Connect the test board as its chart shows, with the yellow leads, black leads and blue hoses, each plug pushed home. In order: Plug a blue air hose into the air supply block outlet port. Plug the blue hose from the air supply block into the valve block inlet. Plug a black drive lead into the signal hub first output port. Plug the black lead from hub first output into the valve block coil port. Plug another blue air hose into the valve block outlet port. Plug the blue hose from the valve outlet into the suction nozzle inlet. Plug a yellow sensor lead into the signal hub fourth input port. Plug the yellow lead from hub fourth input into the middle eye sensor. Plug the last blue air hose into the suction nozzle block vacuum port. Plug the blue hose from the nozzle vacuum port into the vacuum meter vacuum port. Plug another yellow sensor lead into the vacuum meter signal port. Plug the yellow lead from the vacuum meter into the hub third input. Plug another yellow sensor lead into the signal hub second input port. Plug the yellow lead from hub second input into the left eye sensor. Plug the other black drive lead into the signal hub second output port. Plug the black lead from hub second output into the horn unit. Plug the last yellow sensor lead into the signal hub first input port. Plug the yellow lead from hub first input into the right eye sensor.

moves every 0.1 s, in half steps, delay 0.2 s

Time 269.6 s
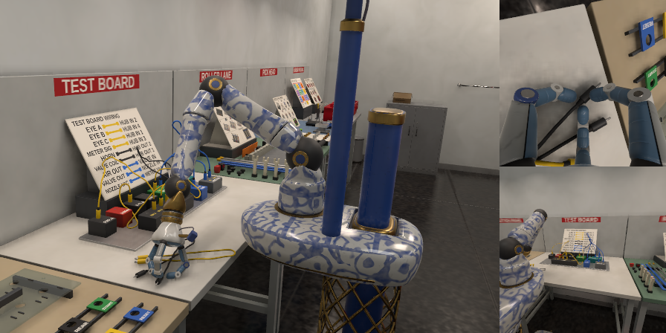C514 R445648516491586449407474473023t500481631i518510632m484510631e471529592

hold
Rt500504501i499500500m503497501
Rt500504500m504497500
Rt500504500m504497500
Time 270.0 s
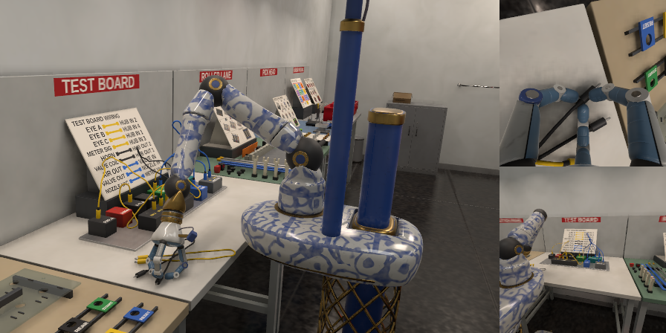C514 R445648516491585449407474473017t500485632i516509632m487509633e471529592

Rt500504500m500499500
Rt500504501i500501501
Rt500499500i499500500m501498499
R500498498t500502498i495498498m505496497
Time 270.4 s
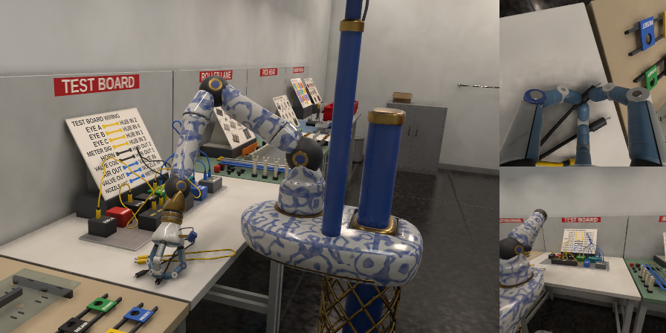C514 R445648516491585449407474473013t500489633i517509632m489508633e471529592

R500488498
R500472500
R500458502t500504497i498498499m505496496
R500454502t500505497i498498499m506495496
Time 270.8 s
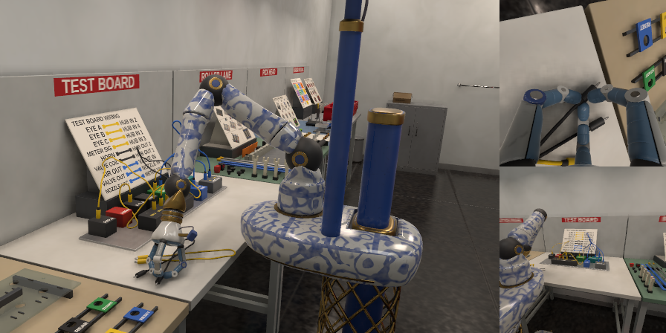C514 R445645516491585449407474473010t500489633i514508631m490507633e473527593

R500458500t500506496i498498499m507494495
R502474500t500505497i495498498m507495495
hold
Rt500506496i495497497m509494494
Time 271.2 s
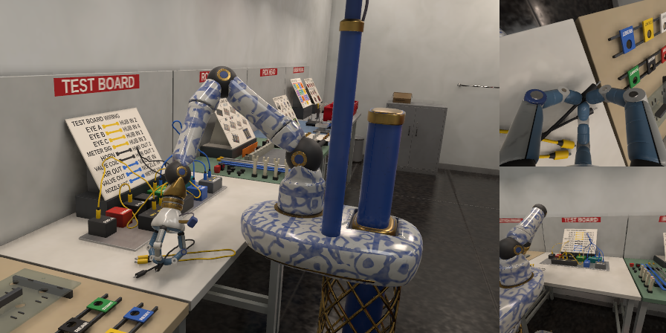C514 R445637516491585449407474473008t500490632i512506630m491507632e477521594

R498500500t500507496i495497497m510493493
R500492502
R501454510504500498500t500508494i496498498m510492491
R504414520508500499500t500509494i496498498m511491490
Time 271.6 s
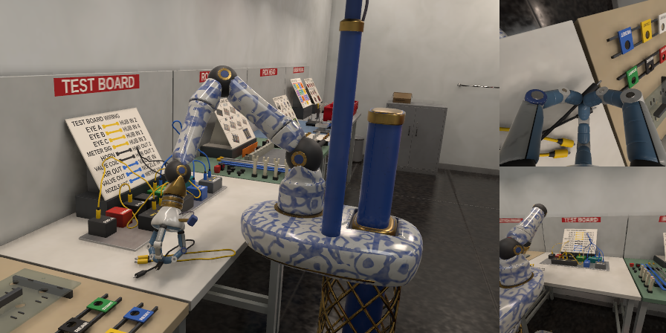C514 R445636516491585449407474473003t500491632i507504627m492507633e478521595

R506398525510500499500e571436511
R504398524512500497500t500510494i495497498m512490489
R504398524512498497500t500510493i495497497m513489488
R504396524510498497500t500511493i494496497m514488488
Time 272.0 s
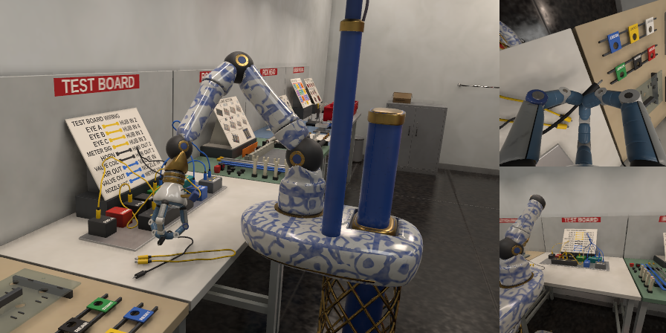C514 R446616522492589455407477471002t500492632i507504627m493508633e493507596

R504394526510500497500t500511492i493496496m515488487
R504396526510500497500t500512491i492495495m515487486
R504398524510500497500t500513491i491495494m516487485
R502398522510500497500t500514490i491495493m517486484e552476482
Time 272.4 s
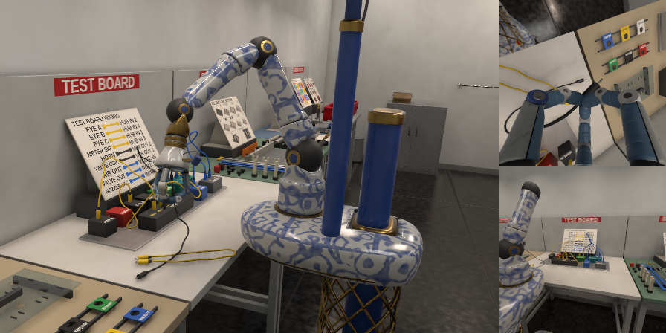C514 R447595527493592462407480470001t500492633i506504628m493508633e506498594

R502398522510500495500i490494493m517486483e544480479
R502398524510500497500t500514489i490494492e540482471
R504398524512498497500
R504400526512498497500i489494492
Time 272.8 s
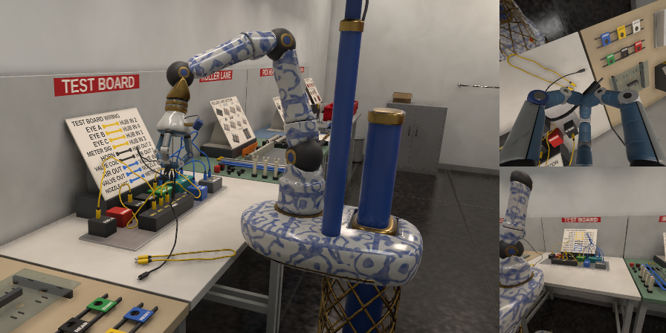C514 R448570533494595470406484469001t500492633i506504628m494508634e521491587

R504400528510500497500
R506400533510500497500
R509412537512500497500t500514489m517485482
R511430543512498497500
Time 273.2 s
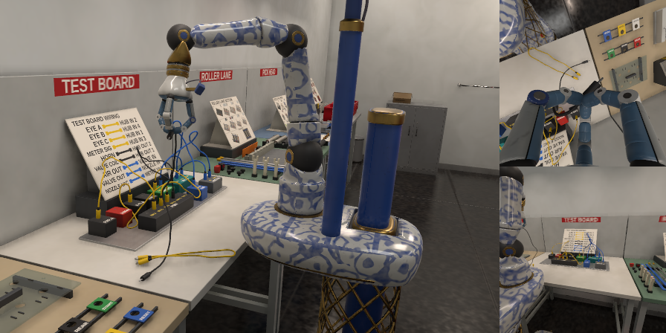C514 R449548540496598478406488467001t500492633i506504628m494508634e527489581

R516450551512498497500e512498495
R521466562512498497500e516498505
R525478568512496497500e516500525
R526484574512496497500e517504543
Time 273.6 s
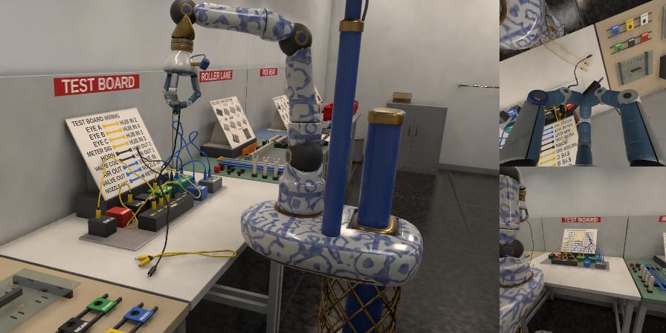C514 R452536551497599487407493465001t500492633i506504628m494508634e530488580

R528488574512496497500t500515489e516506549
R529490572512496497500e517508545
R529490572512496497500
R527490572512498497500
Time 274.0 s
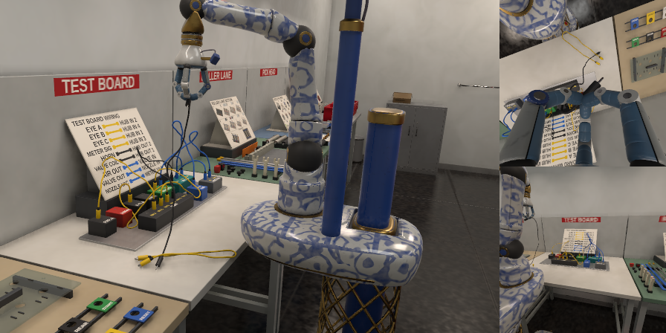C514 R458533567499600496408497462001t500493633i506504628m494508634e534490591

R523490566512498497500
R520492554510498497500
R515496537506498498500m517485482
R510498525504498498500
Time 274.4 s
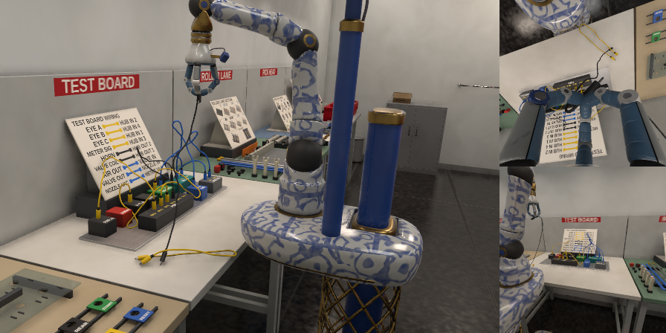C514 R463531582500600503408502460001t500493633i506504628m494509634e538492599

Rt500511492i493496495m513487487
R500498502502500500500i493496496
hold
hold
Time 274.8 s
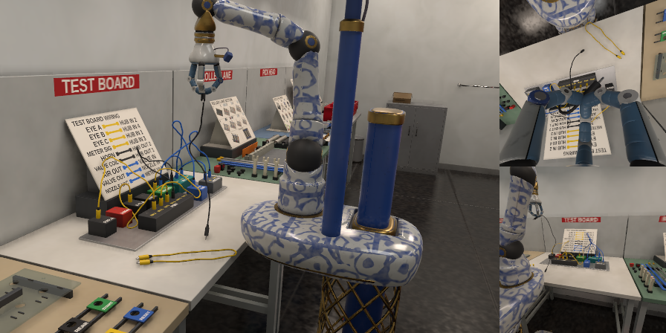C514 R465531585501600505409503459001t500493633i506504629m494509634e539492600

Ri493496495
hold
hold
hold
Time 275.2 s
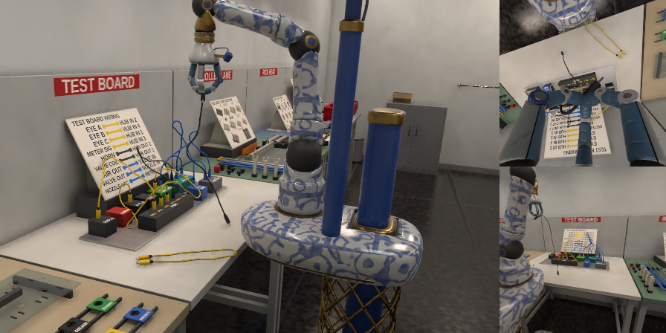C514 R465531585501600505409503459001t500493633i506504629m494509634e539492600

hold
hold
hold
hold
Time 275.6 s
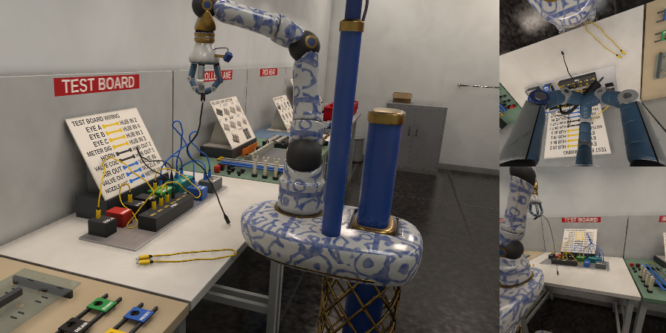C514 R465531585501600505409503459001t500493633i506504629m494509634e539492600

hold
hold
R515508539506498498500
R528518578514498499500
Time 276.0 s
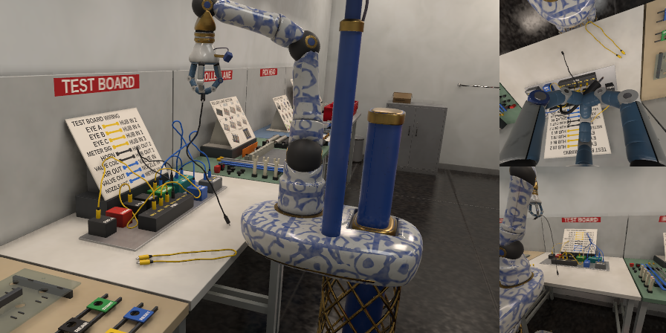C514 R465531585501600505409503459001t500493633i506504629m494509634e539492600

R535522597516498499500t500512491i492495494m514487486e541516539
R537524595516498499500t500513490i491495493m515486484e541518535
R535522595516498497500t500514489i489494492m517485483e539520535
R535520599516498497500t500515488i488493491m517485481e538518527
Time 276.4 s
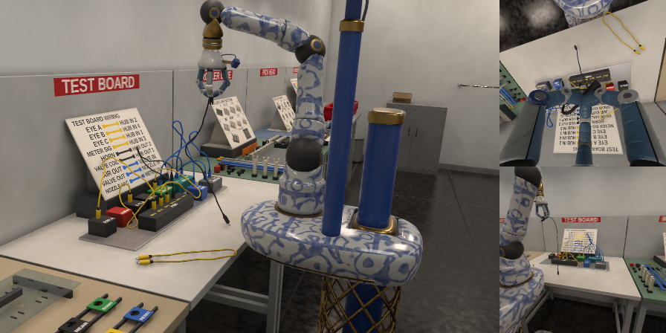C514 R472535605501599516409508458001t500493633i507504629m494509634e547496609

R533524595516498499500e546510505
R531530589518496499500m517484481e544510503
R524544574516492499500e537516515
R513562561514490501500
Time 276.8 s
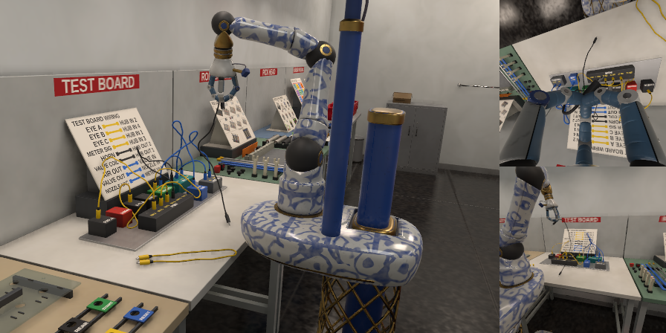C514 R479541626501596527411513457000t500493633i506504629m495509634e556499613

R503580544514488501500
R498594532514484501500
R492600525514484503500
R490602523512484503500
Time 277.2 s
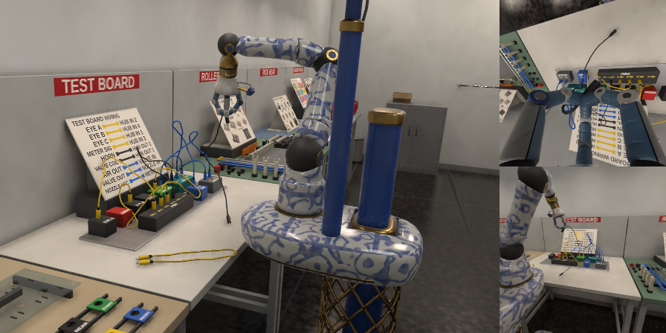C514 R481558637498593537415518451000t500493633i506503629m495509634e562504618

R492602521512482503500
R492602521512482503500
R490600523512484501500
R482596525512484501500e468512526
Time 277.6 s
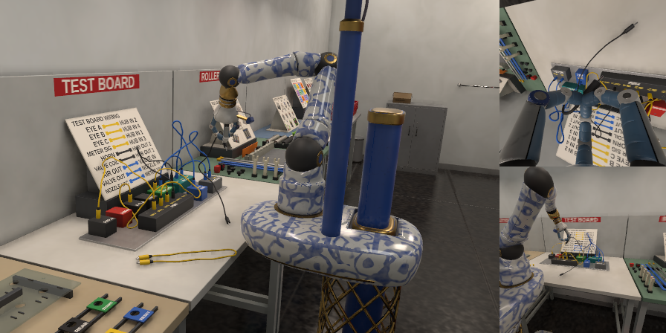C514 R479581643492589545421522442000t500493633i506503629m495509635e562507623

R464582525514486503500e450512530
R446566524516490505500e428512529
R428552523516494505500m517484481e411518531
R414542522518496505500e401528533
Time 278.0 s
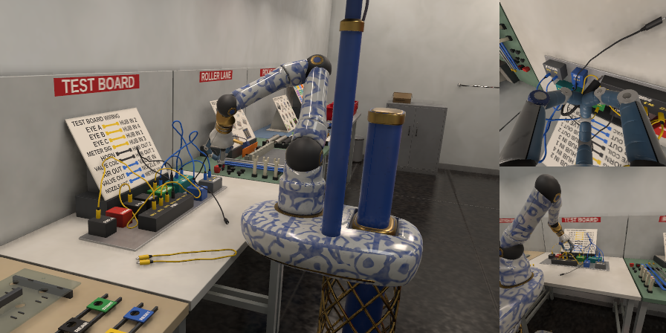C514 R471599649486584553427528437000t500493633i506503629m495509635e550510629

R406536521518496505500e397536530
R406534519517496507500e402544525
R417540516515498507500e412548521
R431546513512498505500e423550516
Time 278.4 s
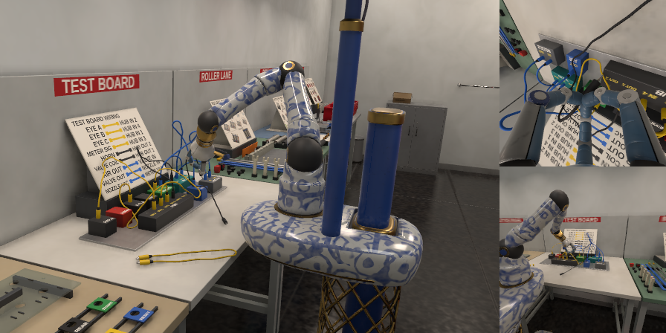C514 R451608655482576562428533439000t500493633i506503629m495509635e528518636

R449544510510498503500e441546514
R465540507508498503500
R480530504
R490518501502500502500
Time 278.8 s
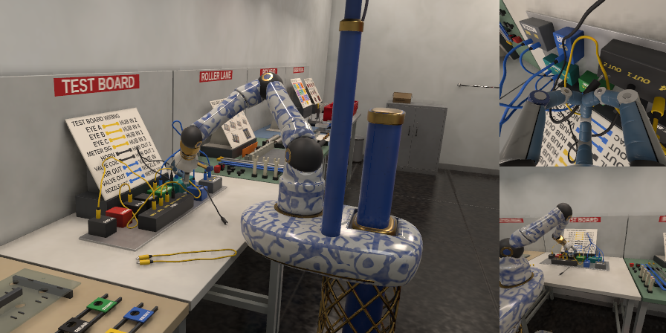C514 R440616657481572567428536441000t500493633i506503629m495509635e516526639

R496508502t500514490i490494492m515485483
Rt500511492i493496495m513487487
R500500500
hold
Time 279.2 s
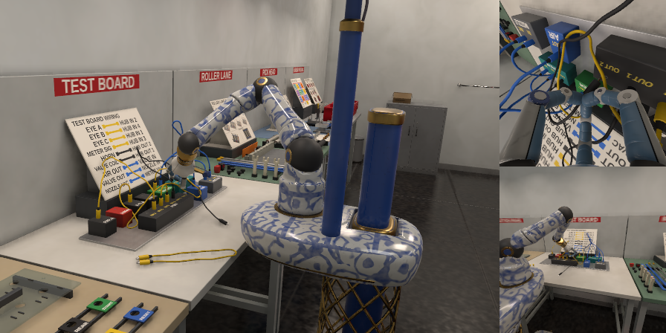C514 R438620658480570568427536441000t500493633i507504629m495509635e512530640

R500500500
R492508497
R486514495
R486514499
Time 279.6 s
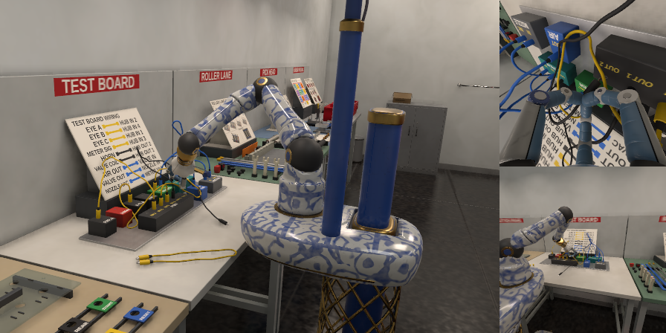C514 R437621657480570568427536441001t500493633i507504629m495509635e511531640

R490510503
R492508505
R494506506
R494506506
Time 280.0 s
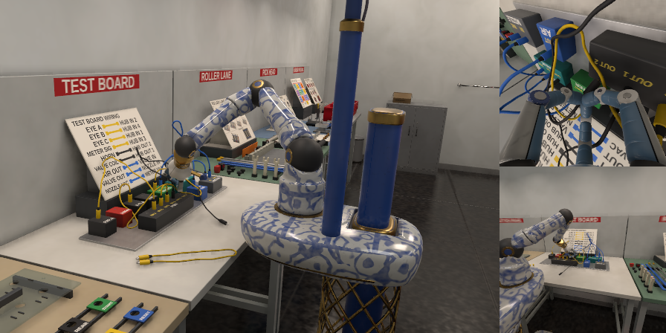C514 R435623658480570568427536441001t500493633i507503629m495509635e509533640

R496508502498500500500
R506504496492500497500i492496495
R517502489484500495500t500513490i491495493m514485484e525496510
R521502486480500494500t500514489i489494491m516485482
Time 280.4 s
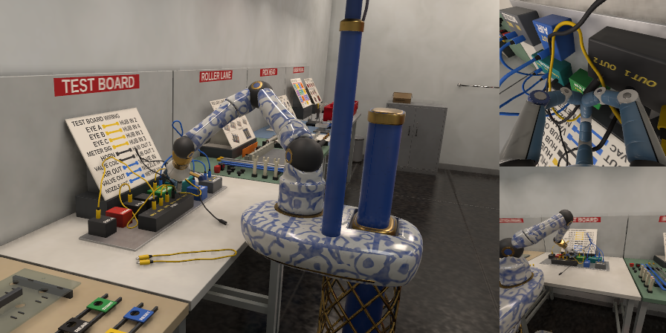C514 R434624658480572566428535440001t500493633i507503629m495509635e509533640

R519502487480500494500t500516488i488493490m518484480
R513504491
R506506496494500498500
hold
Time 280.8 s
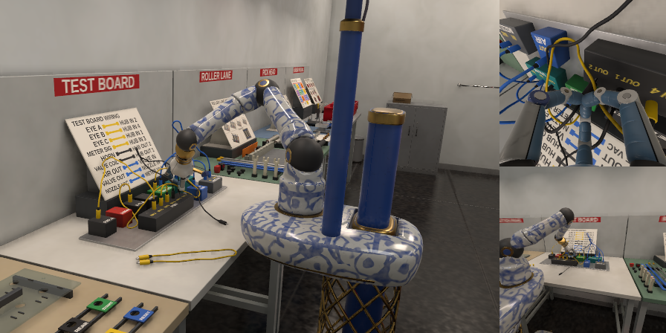C514 R437623655482580558429530437001t500493634i506504629m494509635e514532641

R502508500
hold
R502502500
R502498500
R502492500
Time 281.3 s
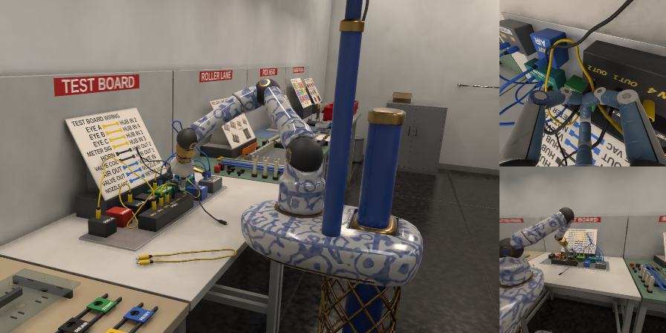C514 R438623655482580557429529436001t500493634i506504629m494509635e514531641

R502486500502500500500t500512491i492495494m513486485
R498488502508500503500m513486486
R492492505516500505500
R490494505520500506500
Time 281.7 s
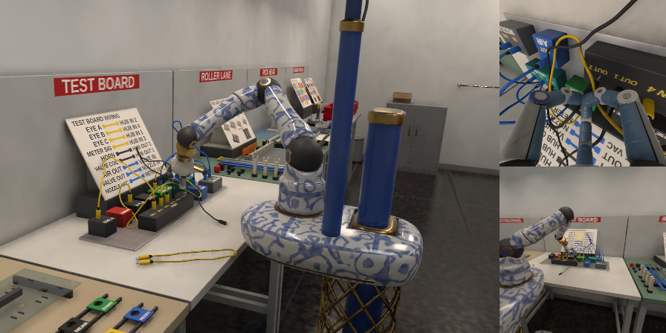C514 R438621655482580558429530437000t500493634i506504629m495509635e514530641

R490496505518500505500t500512492
R494498504512500503500
hold
hold
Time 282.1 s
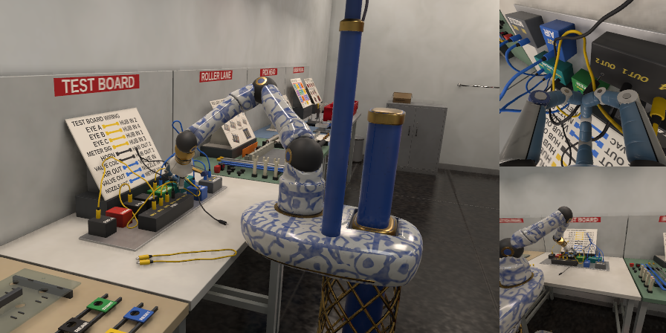C514 R436620657480572566428535440000t500493634i506504629m495509635e511530639

Ri492495494
hold
hold
hold
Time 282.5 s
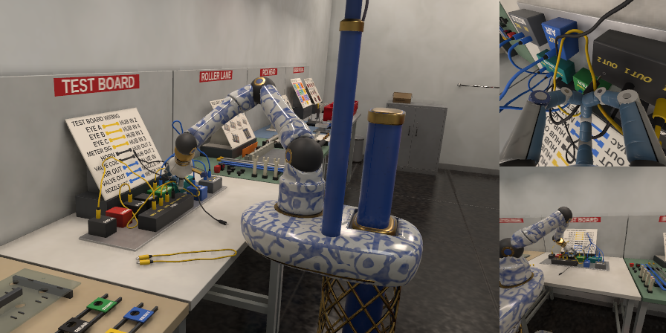C514 R436620657480570568428536441000t500493634i506504629m495509635e510530639

hold
hold
R504504496
R504510494e500510506
R500510498
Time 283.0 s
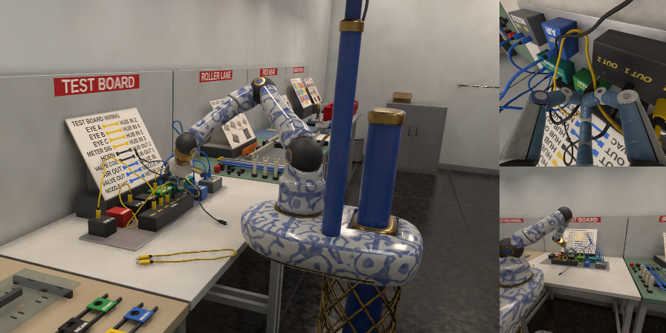C514 R436620657479570568428536441000t500493634i506504629m495509635e510530639

R494510504
R492508505
R494506506
R496506504
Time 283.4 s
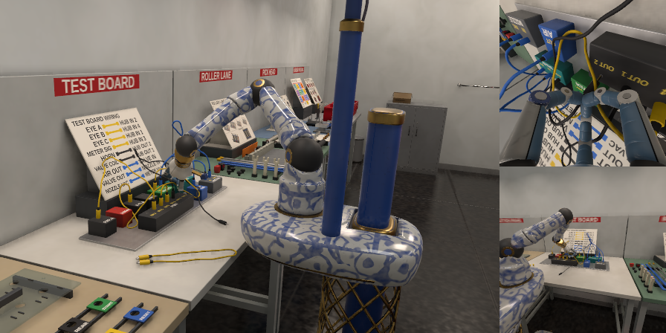C514 R435622657480570568428536441000t500493634i506504629m495509635e509532640

R498508502498500500500
R504504498492500497500
R511502493484500495500
R515500491480500494500t500513490i491494493m515485484
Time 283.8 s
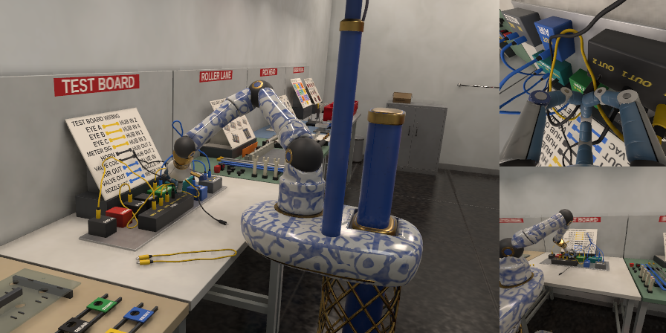C514 R435624657480571567428535441000t500493634i506504629m495509635e509533640

R515500493480500494500t500515489i489493491m517484482
R510500497t500516487i487492489m519483479
hold
R502500498498500500500
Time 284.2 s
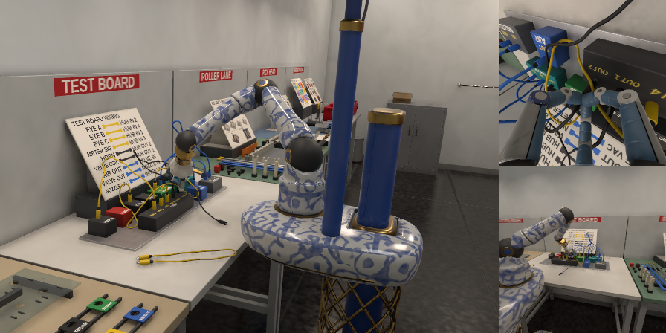C514 R437624656482580557429530437001t500493634i506504630m494509636e514531641

hold
hold
R500502500t500515488i489493490m518484481
Rt500516487i487492489m519483479
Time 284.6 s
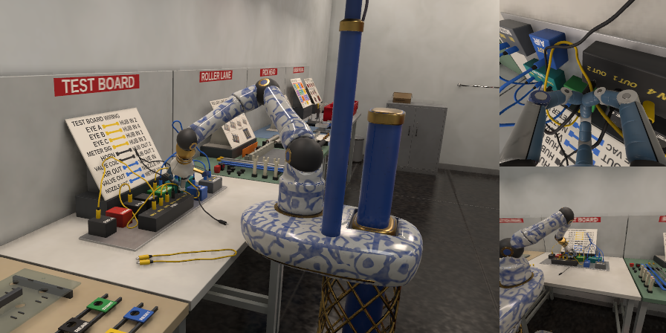C514 R438624655482580557429529436001t500493634i506504630m494509636e514531641

hold
hold
R502506500490500495500
R502512500482500495500
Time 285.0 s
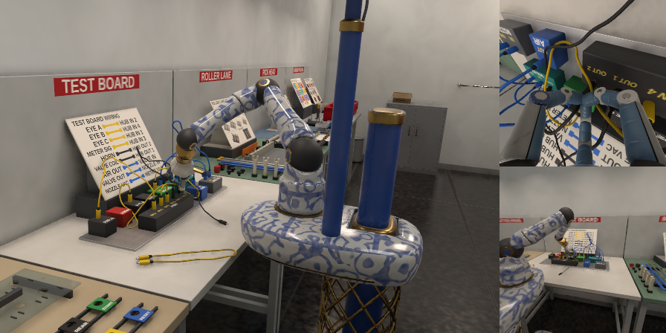C514 R438624655482580557429529436001t500493634i506504630m494509636e514531641

R502514502486500495500e509518513
R502518502490500495500
R500522500
R502526500
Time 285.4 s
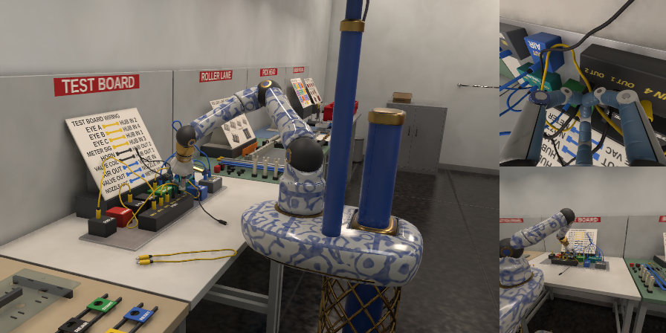C514 R438625655485586549430526434000t500493634i506504630m494509636e516533643

R502528500
R502530500
R502530500
Ri488493490
